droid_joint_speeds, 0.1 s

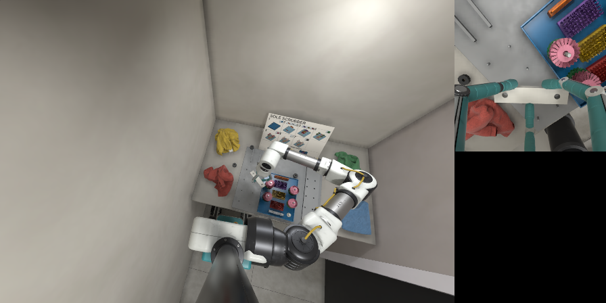R joints 71 49 -97 115 -109 76 53, 359 -134 941, -3 3 -100, -96 -28 2, 41, tips 0 -29 200, 24 14 200, -21 11 201. Torso joints 530. Base. Camera 34 1 2031, 40 7 -92, 16 -99 0

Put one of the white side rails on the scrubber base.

[-0.05, 0.22, 0.09, 0.15, 0.01, -0.02, 0.50, 0.85, 0.000, 0.000, 0.000, 0.000, 0.000, 0.000, 0.000, 0.000, 0.000, 0.000, 0.000, 0.000, 0.00]
